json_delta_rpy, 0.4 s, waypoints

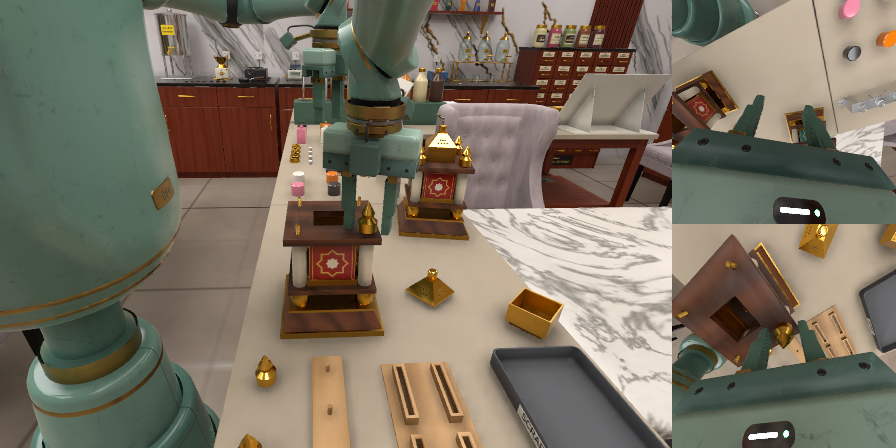R 400 -2 173, 0 1 -100, 93 -38 -1, 39. L 364 332 250, 0 0 -100, 57 82 0, 54. Base. Camera 325 -437 386, 7 89 -44, 100 -7 2

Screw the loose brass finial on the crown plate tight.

{"right": {"position": {"x": -0.2, "y": -0.3, "z": -0.2}, "rotation": {"roll": 0.0, "pitch": 0.1, "yaw": -0.3}, "grip": 0.33}, "left": {"position": {"x": 0.1, "y": 0.0, "z": 0.0}}, "base": {"forward": 0.0, "left": 0.2, "turn_left": 0.0}}
